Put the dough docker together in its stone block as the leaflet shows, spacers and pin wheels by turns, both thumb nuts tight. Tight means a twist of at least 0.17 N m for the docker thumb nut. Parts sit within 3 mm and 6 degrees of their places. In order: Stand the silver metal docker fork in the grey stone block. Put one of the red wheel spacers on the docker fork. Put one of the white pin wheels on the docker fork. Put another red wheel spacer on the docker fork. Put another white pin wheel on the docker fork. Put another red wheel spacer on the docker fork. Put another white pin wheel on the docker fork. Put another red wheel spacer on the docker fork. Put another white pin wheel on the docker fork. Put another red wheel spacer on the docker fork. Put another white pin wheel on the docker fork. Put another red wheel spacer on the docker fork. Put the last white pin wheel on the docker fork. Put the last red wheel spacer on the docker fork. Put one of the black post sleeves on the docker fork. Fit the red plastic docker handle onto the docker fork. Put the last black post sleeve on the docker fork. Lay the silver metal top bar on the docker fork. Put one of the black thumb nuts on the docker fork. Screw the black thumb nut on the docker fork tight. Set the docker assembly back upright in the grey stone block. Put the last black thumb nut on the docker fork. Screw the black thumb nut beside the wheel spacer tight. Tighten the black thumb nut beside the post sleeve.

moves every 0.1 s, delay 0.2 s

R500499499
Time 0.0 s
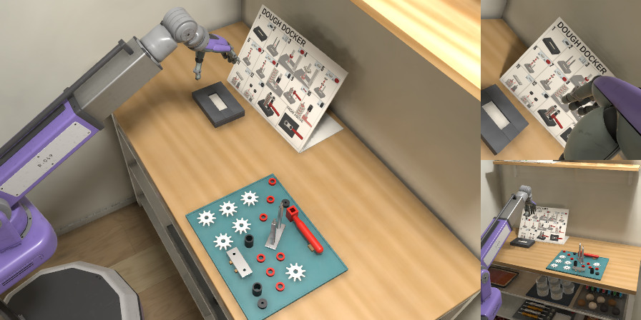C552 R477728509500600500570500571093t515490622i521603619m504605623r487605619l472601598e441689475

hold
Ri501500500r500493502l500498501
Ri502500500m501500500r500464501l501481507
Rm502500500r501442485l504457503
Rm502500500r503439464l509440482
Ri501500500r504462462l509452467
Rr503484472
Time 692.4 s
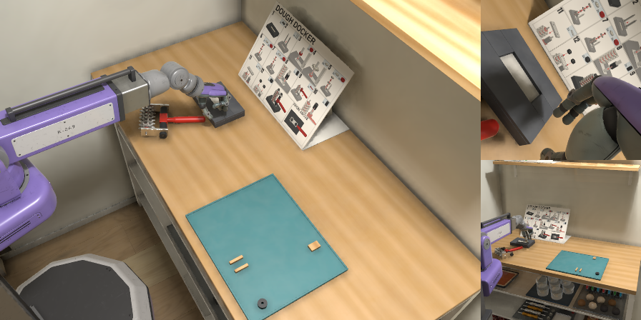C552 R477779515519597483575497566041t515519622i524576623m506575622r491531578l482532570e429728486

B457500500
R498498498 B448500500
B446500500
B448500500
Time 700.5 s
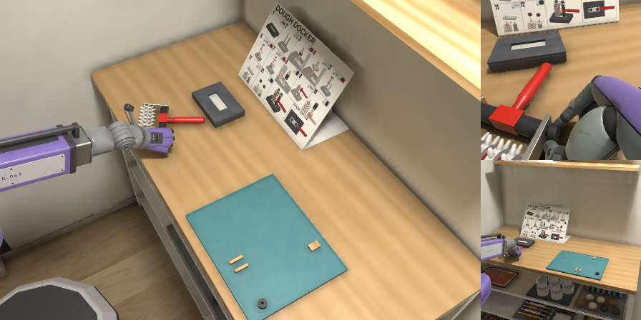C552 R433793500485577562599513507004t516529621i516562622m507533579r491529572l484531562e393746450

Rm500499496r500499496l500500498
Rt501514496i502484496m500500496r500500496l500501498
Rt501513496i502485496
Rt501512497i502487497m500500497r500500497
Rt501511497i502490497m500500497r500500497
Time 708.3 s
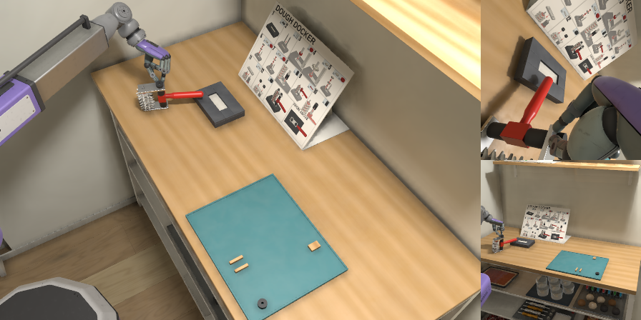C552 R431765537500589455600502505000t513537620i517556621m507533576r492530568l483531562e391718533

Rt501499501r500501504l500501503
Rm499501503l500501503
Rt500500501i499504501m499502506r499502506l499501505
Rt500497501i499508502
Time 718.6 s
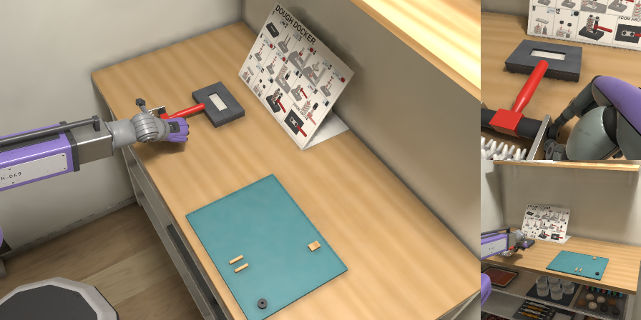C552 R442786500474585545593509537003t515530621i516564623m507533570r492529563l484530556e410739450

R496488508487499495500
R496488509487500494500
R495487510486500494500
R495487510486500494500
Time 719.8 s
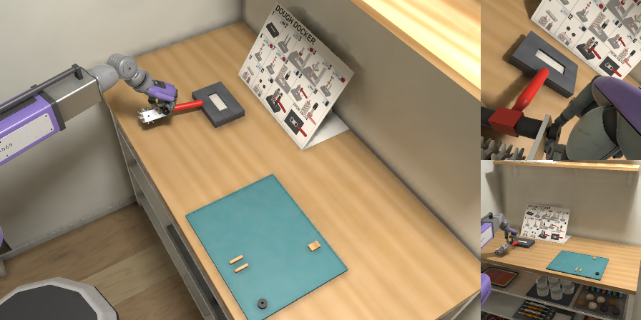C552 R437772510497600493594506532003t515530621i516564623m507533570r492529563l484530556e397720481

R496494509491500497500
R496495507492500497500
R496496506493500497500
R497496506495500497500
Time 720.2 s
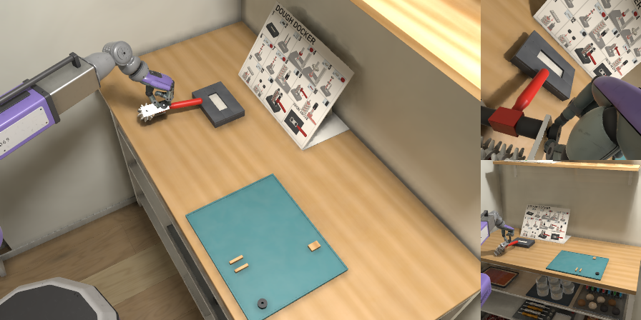C552 R436770514502598479595505532003t515530621i516564623m507533570r492529563l484530556e394718491

R497497505496500498500
R498498504496500499500
R498498503497500499500
R498498503497500499500
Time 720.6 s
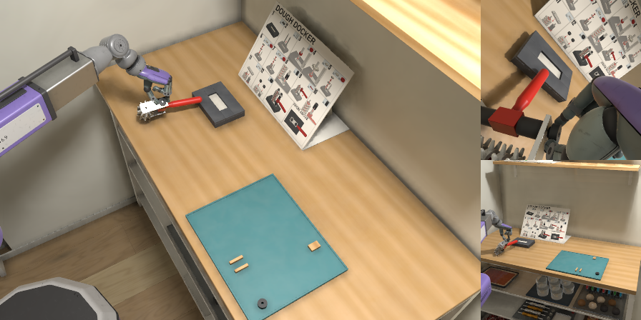C552 R435768516506596472595503532003t515530621i516564623m507533570r492529563l484530556e391718497

Rt503513496
hold
hold
R499499500
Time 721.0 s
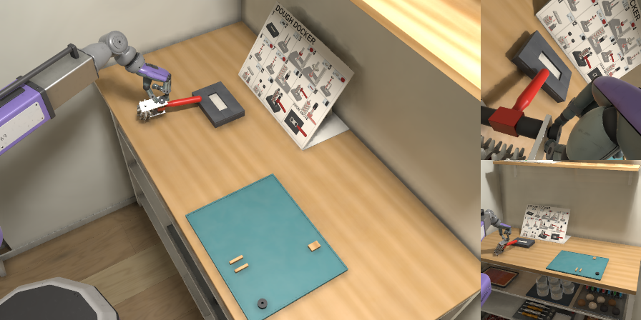C552 R434768517507595468595503532003t515530621i516564623m507533570r492529563l484530556e391718500

R499498501499500499500
R499498502497500499500
R498498503496500498500
R498498505496500498500
R497498506495500498500
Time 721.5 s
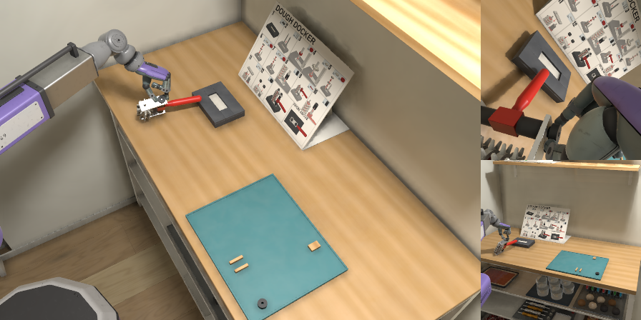C552 R434767518508594466595503532003t516530622i516564623m507533570r492529563l484530556e390718502

R496498507494500497500
R495497508492500497500
R495497509491500496500
R495498511490500496500
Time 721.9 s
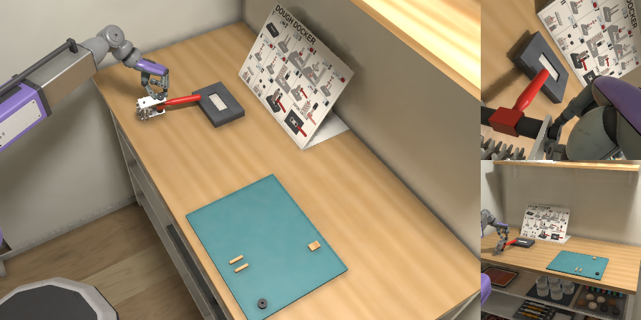C552 R433767521512590459595502531003t515530621i516564623m507533570r492529563l484530556e388718507

R495499512490500496500
R494499513490500496500
R495500512490500496500
R495500511490500496500t500512497i501488497
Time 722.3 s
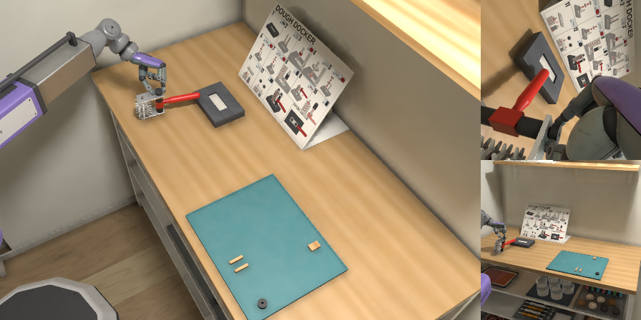C552 R431765525517583447595501531002t516531621i516563622m507533570r492529563l484530556e385720516

R495501510491500496500t500508498i501491498
R496501509492500496500t501504499i500497499
R496501508493500497500t500496502i499505501m500500501r499500501l500501502
R497502506493500498500m500501507r499500506l500501506
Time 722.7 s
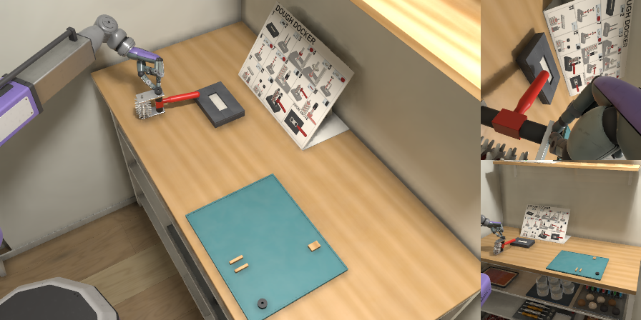C552 R428765530522574437595499531000t515540619i517554621m507533570r492529563l484530556e381724526

R498502505495500498500t501493502i499508501m500501510r500501509l499501508
R498501503496500498500i499506501m500502510r500501509l499501508
R499501502497500499500
R499501501498500499500t502501500i500498500m500501504r500501504l500500504
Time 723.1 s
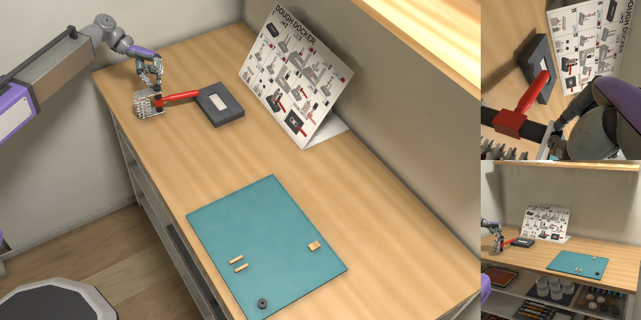C552 R427765532524568431595498531000t514536621i516560622m507533578r492529570l483531563e379727532

Rt502507498i501491498m499500500r500500499l501500500
Rt503512496i502486497m500499496r500499496l501499496
Rt503512498l501499496
Rt502507499i501491497m500499496r500499496l501499496
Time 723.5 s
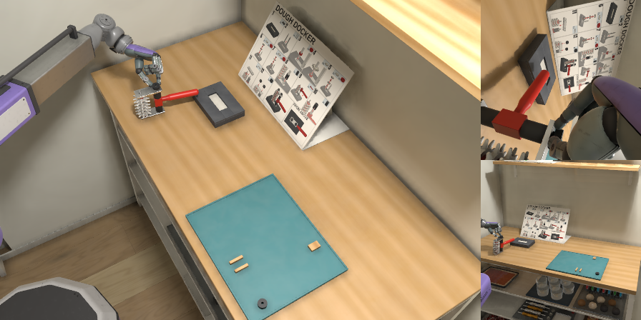C552 R427766533525565429595498531000t513536620i516560622m506534582r492530573l483532567e378728535

Ri501492498m500499496r500500496l500500497
Rt502503499i500498499
Rt501503500i500499500m500500499r500500499l500500501
Rm500501502r500500502l500500503
Rt501502501m500501504r500501503
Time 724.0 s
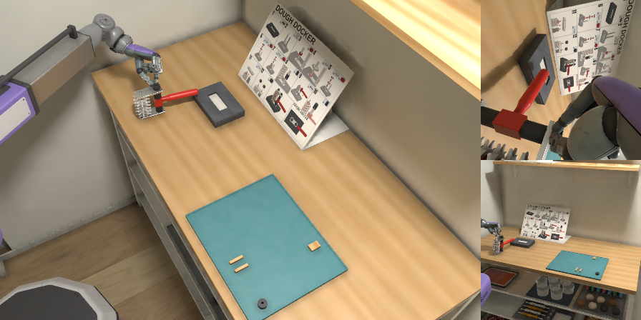C552 R427765533525565429595497531000t514540620i517553620m507533576r492529568l483531561e378728535

Ri500499500m500501504r500501503l500501503
Rt502500500i500501500m500501504r500501503l500501503
Rt502501500i500499500m500501504r500500503l500501503
Rt502496500i499506501r500500503
Ri499503500m500500503l500500502
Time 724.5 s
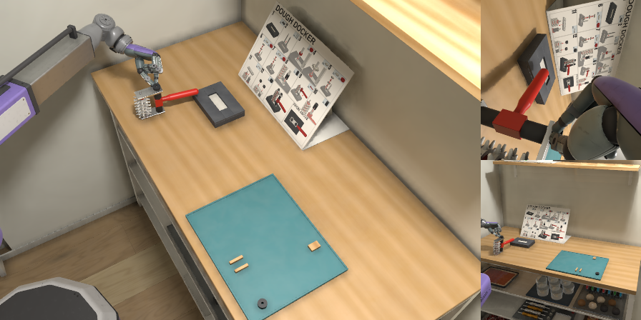C552 R427765533525565429595497531000t514541621i517554620m506534580r492530572l483531565e378728535

Rt501495501i499509502r499500502l500500502
Rt501493500
Rm500501501r500501501
Rt501495500
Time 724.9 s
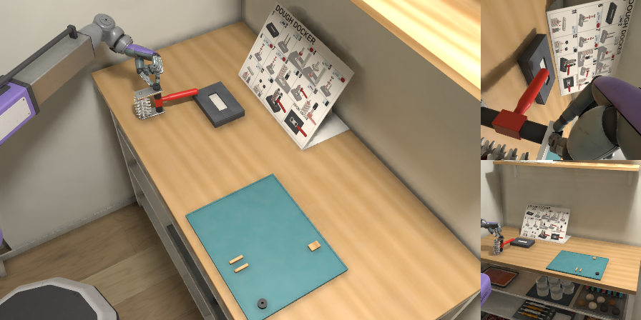C552 R427765533525565429595497531000t514538621i516559622m506535583r491530575l483532568e378728535

hold
hold
hold
Rt502498501m500500501r500500501l500500501
hold
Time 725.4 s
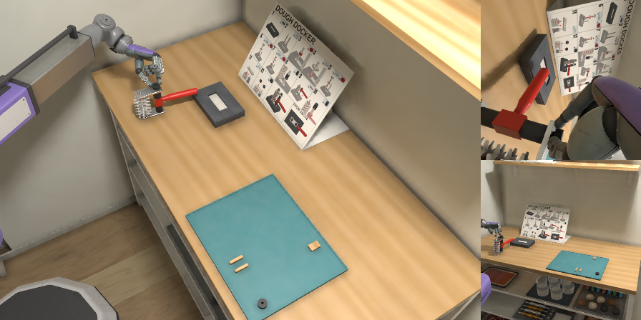C552 R427766533525565429595498531000t513534620i516563622m506536584r492531575l483532568e378729535

hold
hold
hold
hold
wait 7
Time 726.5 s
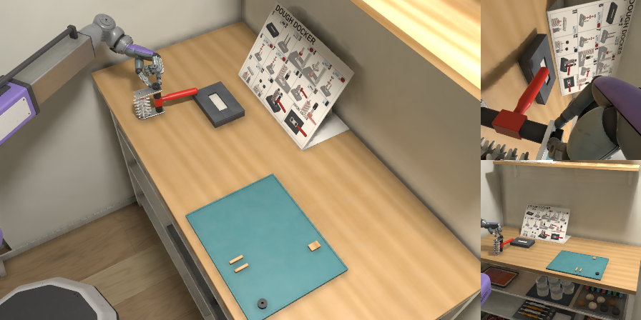C552 R427766533525565429595498531001t513534621i516563622m506536585r492531577l483532569e378728535

hold
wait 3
R500500500
R499500501
R499500501
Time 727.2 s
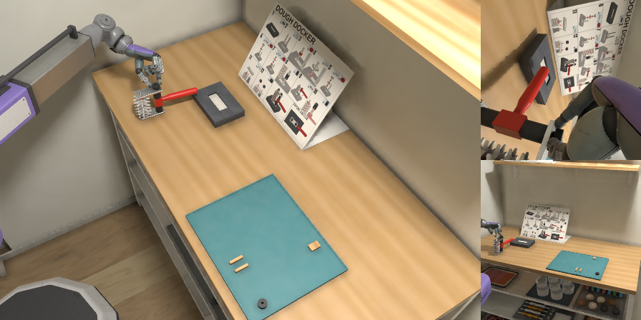C552 R427766533525565429595498531001t513533621i516563622m506536585r492531577l483532569e378728535

R499500501
R499500501
R498499502
R498499502
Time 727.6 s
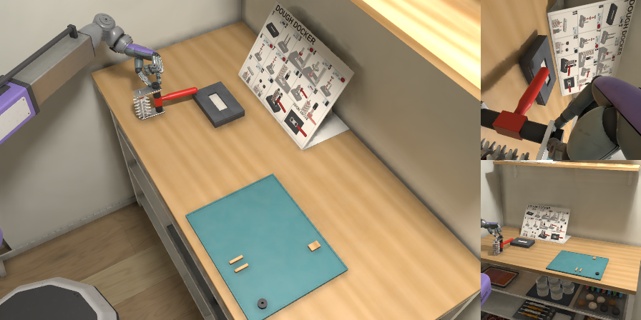C552 R426766534525565429595498531001t513533621i516563622m506536585r492531577l483532569e378729536

R499499502
R499500502t501509501i501490498
R498499502t501499501i499500500
R498499502t502509500i501492498
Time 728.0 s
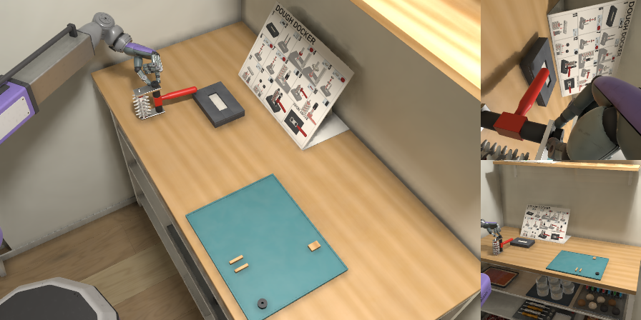C552 R426766536525565429595498531001t514533621i516563622m506536585r492531577l483532569e377729537

R498499502t502504499i500498499
R499499502t501496500i499504501
R499499502t501505499i500496499
R498499502t501498500i499505501
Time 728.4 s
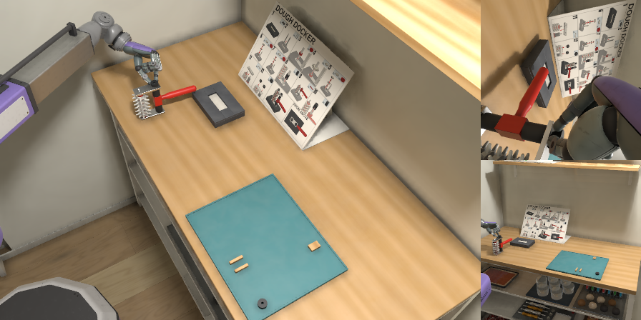C552 R425766537525566429595498531000t514537622i517557621m506536585r492531577l483532569e377729538

R497497503t501496500i499503501m500501502r500500501l499501501
R498495504t502492500i499506501
R499492503l500501501
R499489502t501498500
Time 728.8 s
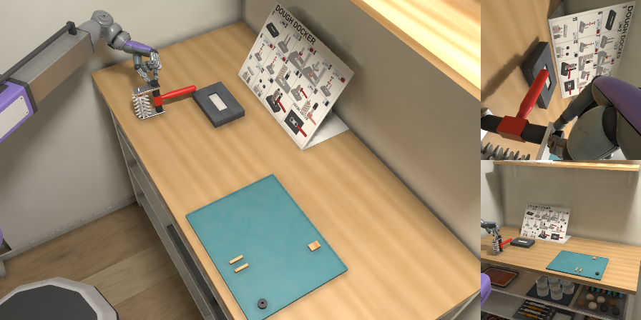C552 R424766539525566429595498531000t514536622i516561622m506536586r492531577l482532570e376728540

R499489500i500501500
R499491499t500501500
R500494498
hold
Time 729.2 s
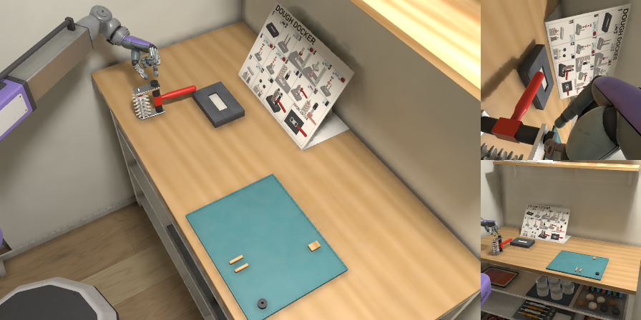C552 R423762540525566429595498531004t516531622i516564622m506537587r492531578l482533570e375725541

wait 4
R500498498
hold
hold
hold
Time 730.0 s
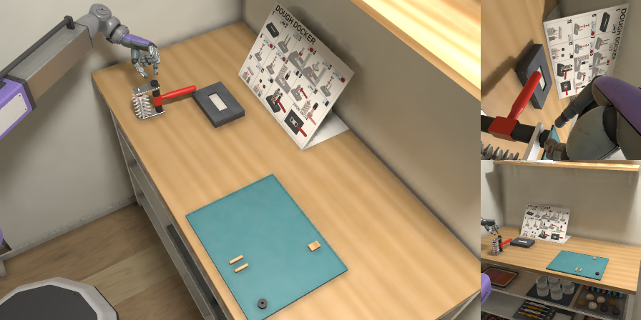C552 R423761540525566429595498531004t516531622i516564622m506537587r492531578l482533570e375724541

R500492498500499501500
R500486497500498501500
R500488497501494503500
R500494496503490505500
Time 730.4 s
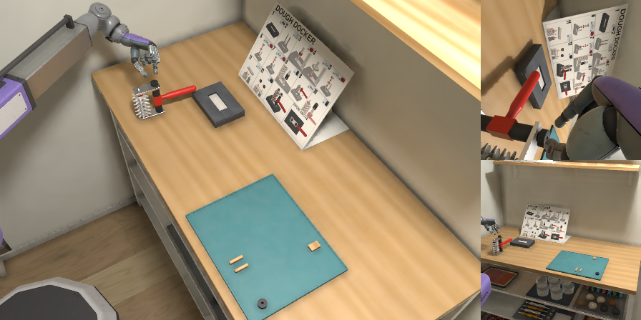C552 R423759540525566429595498532004t516531622i516564622m506537587r492531578l482533570e375723541

R499497495503487507500
R499497495503486508500
R499498496504486508500
R499499495504487507500
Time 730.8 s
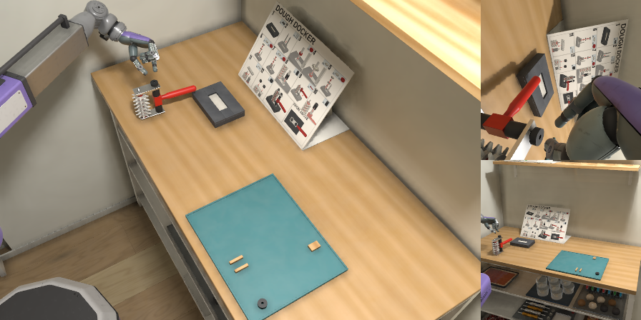C552 R423757539530570435589504545004t516531622i516564622m506537587r492531578l482533570e375718534

R499498495504487507500
R499498495503486508500
R500498495503486508500
R500498495504486508500
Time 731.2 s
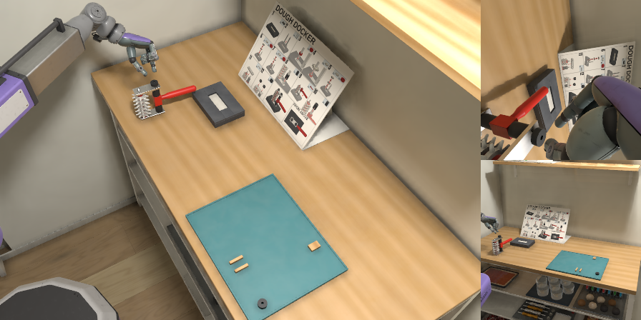C552 R423757538534576444578511562004t516531622i516564622m506537587r492531578l482533570e376714525

R500498494504486508500
R499498494504486508500
R500499494504487507500
R500499495504487507500
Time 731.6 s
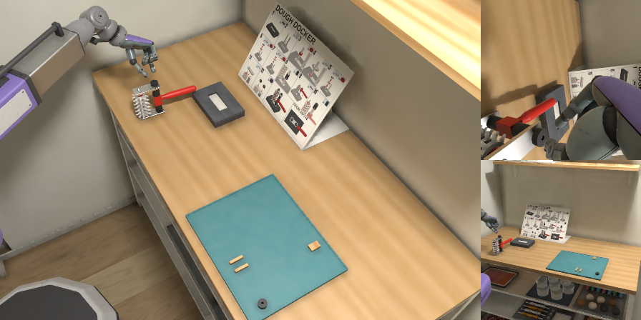C552 R423757537535582454562516577004t516531622i516564622m506537587r492531578l482533570e378711516

R500498495503486508500
R500498495503486508500
R500498495504486508500
R501498494504487508500
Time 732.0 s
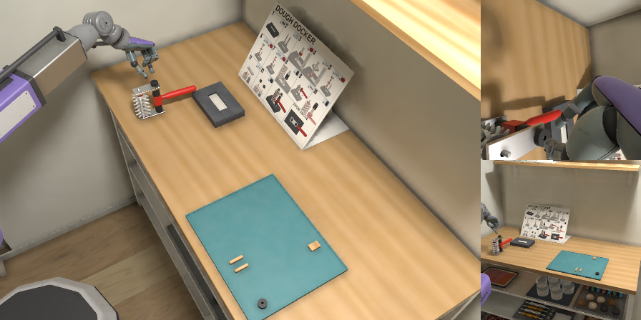C552 R423757536534587464545518588004t516531622i516564622m506537587r492531578l482533570e383708507

R501498495504487508500
R501498495503486508500
R500498495503486508500
R500498495503486508500
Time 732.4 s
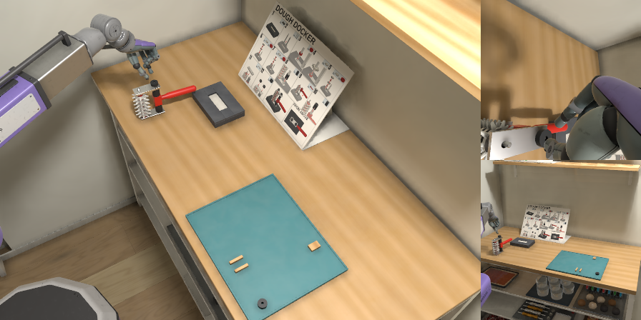C552 R423757535530592475525518595004t516531622i516564622m506537587r492531578l482533570e389706500

R501499495504487508500
R501499495504487508500
R501499495503487508500
R501498495503486508500
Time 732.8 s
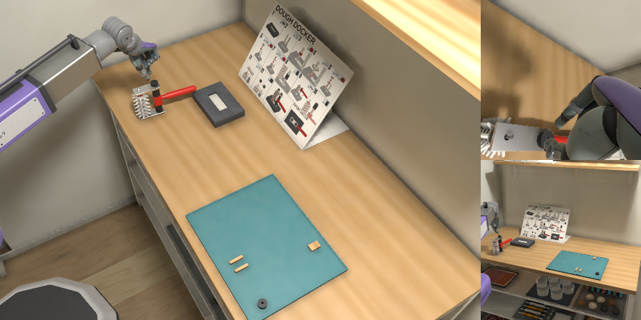C552 R423757534524596484504515599004t516531622i516564622m506537587r492531578l482533570e396705495

R501498495503486508500
R501499495503486508500
R501500495503487508500
R501500496503487508500
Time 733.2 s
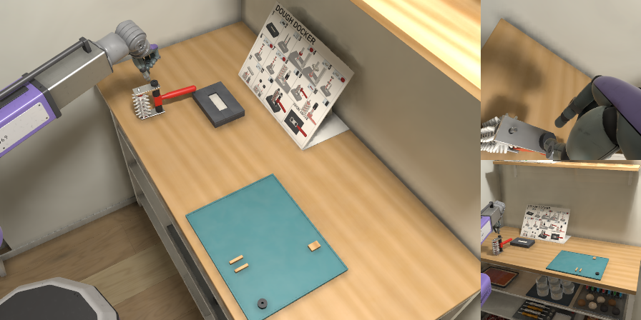C552 R422756533516598492483511598004t516531622i516564622m506537587r492531578l482533570e405705492

R501499496503487508500
R500499496503487508500
R500499496503490506500
R500499497502493504500
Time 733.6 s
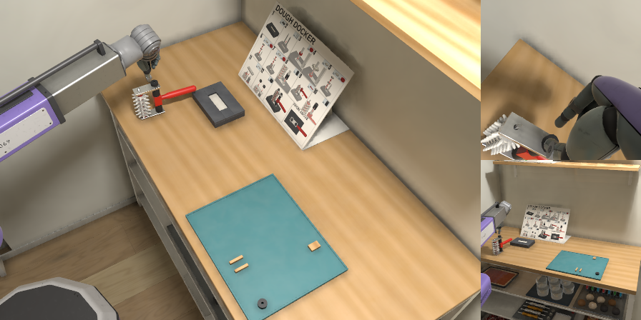C552 R422757532506600498464504593004t516531622i516564622m506537587r492531578l482533570e414707490

R500499498501496502500
hold
hold
hold
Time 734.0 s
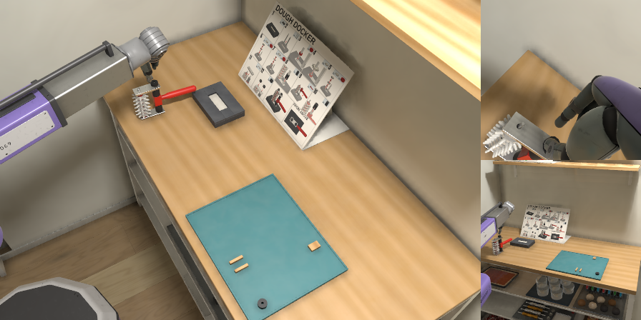C552 R422757531502600501456500590004t516531622i516564622m506537587r492531578l482533570e419708490

Rt499496501i500506501m499501504
Rt499484503i502519501m498512518
Rt499472502i503527499m498539533
Rt500468500i507530497m499560530
Rt501473497m499549517
Ri505513497m503531503
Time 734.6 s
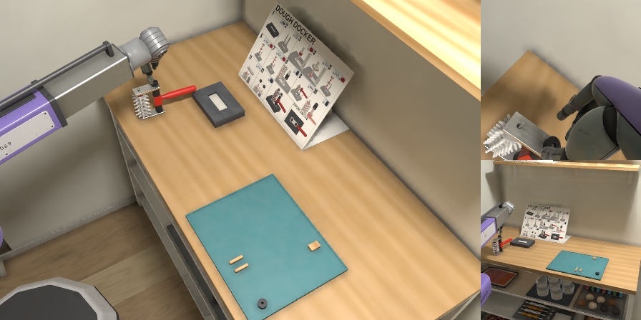C552 R422757531501600501456500590034t515517625i517581623m504550607r492531578l482533570e419708490

Rt500493498m502514499
hold
R500500498t500502500i500498501m501499500
R500505498t500506500i500494502m500493500
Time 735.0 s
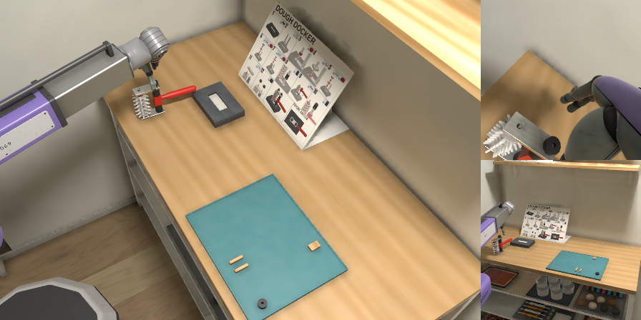C552 R422757531501600501456500590093t515491622i524603619m506602623r492531578l482533570e419708490

R500510498t500509500i500491503m500490500
R500513499t500510500i500490503m500489500
R500514500t500510500i500490502m500489500
R499513499t500511500i500490501m500489500
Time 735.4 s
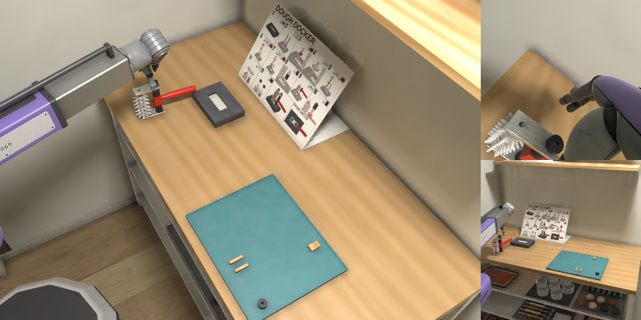C552 R423759531501600501456500590086t515496622i524598621m506598623r492531578l482533570e419710490

R499510498t500510500i500496501m500496500
R499505498i500496500m500495500
R500501499t500497500i500498500m500498500
Rt500501500i500495500m500495499r500500498l500499499
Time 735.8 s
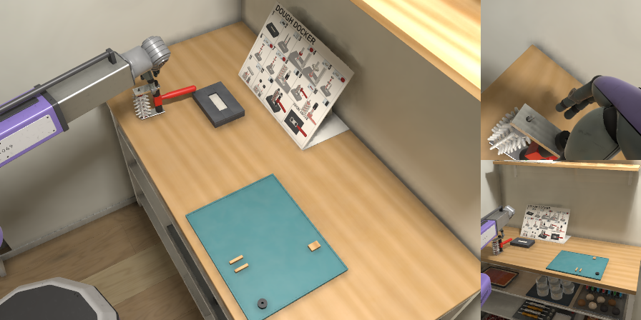C552 R422764531501600501456500590062t515509622i524586623m506585623r492531578l482533570e419714490

Rt500498500i500499500m500499500r499500500l500500501
Rt500503500i500499500l500500501
R500501499t500506500i500496500m500497500r500500501
R500505499t500504500i500496500m500495500
R500508500t500504500m500495500
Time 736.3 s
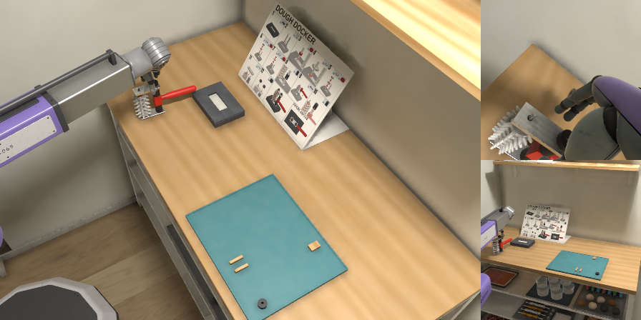C552 R422765531501600501456500590057t515510622i524583623m506582623r491531577l482532571e419715490

R501508500t500503500i500497500m500496500
R501506499i500496500
Ri500497500
Rt499502500
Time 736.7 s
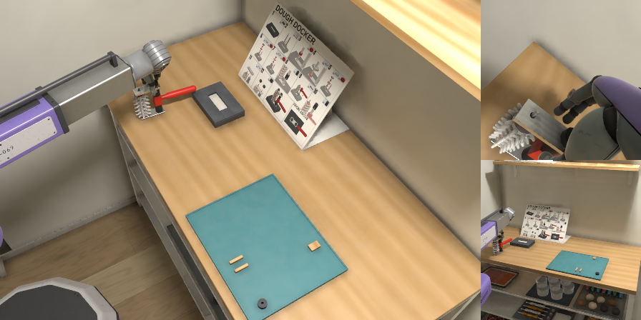C552 R423768531501600501456500590047t515516622i524579623m506577623r492531578l482532571e419717490

Ri500498500m500498500l500500499
Rt500507498i500495499m500496499r500500497l501500498
Rt500501500i500497500m500499500r499500500l501500500
Rt500503500i500495500m500496500r500500501l500500501
Rt500503500m500496500
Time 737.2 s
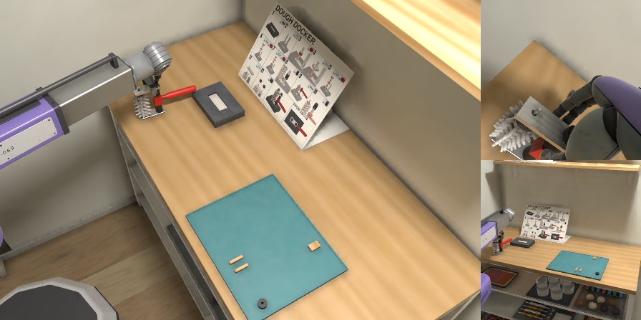C552 R423769531501600501456500590039t515519622i524574623m506574623r492531577l482532570e420718490

Rt500504500
Rt500504500
Rt500502500i500498500r500500499
Rt501508498i499495499m500496499r500499497l501500497
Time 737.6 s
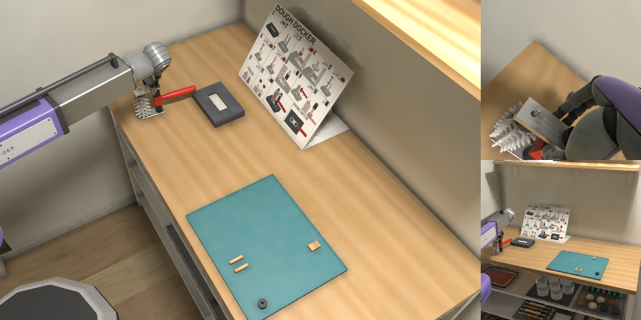C552 R423769531501600501456500590031t515523622i524570623m506570623r492531578l482532571e420718490

Rt501514496i499491499m500492498r500499496l501499496
Rt501515495i499491498m500492497r500499496l502499496
Rt501516495i499490498m500491497r500499496l502499496
Rt501514496i499491498m500492498r500499496l501499496
Rt501513497i499492499r500499496l501499496
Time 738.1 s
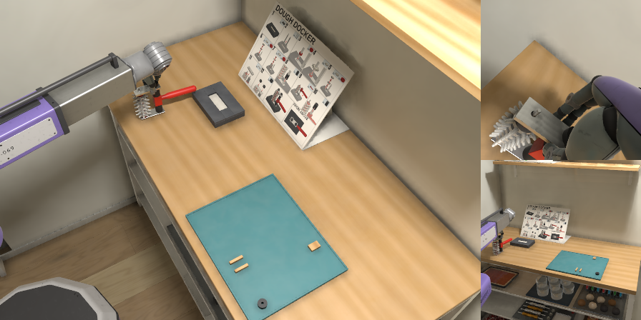C552 R423769531501600501456500590027t515526621i523568623m506568622r492530574l483531567e420718490

Rm500493499r500499496l501499496
Rt501511497i500493499m500494498r500499496l501500496
Rt501508498i500495499m500496499r500499496
Rt500506499i500496499m499497499r500500496
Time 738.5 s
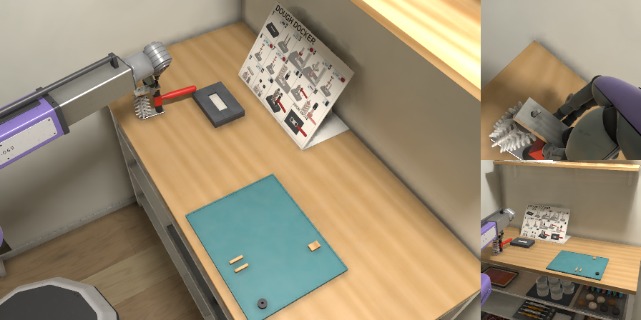C552 R423769531501600501456500590027t515525622i523567623m507568623r492529570l484530561e420718490

Rt500505499i499497499m499498499l500501500
Rt500504499i500498499m500499499r500501499l499501502
Rt500503500i500499500m500499500r500501502l499501504
Rt500505499i500497500m500498500r500501503l500500505
Rt501509498i499495499m500495499r500501501l500500503
Rr500500497l501500499
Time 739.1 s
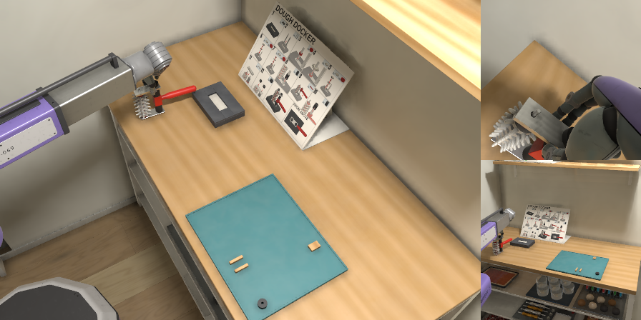C552 R423769531501600501456500590029t515524622i524568623m506569623r492529568l483531561e420718490

Rt500506499i499496500m500497499
Rt500505499i500497500m500498499l501500499
Rt501509498i500495499m500496498r499500500l500500501
R499499500t501515496i499492498m500492497r499500499l500500501
Rr500500497l501500499
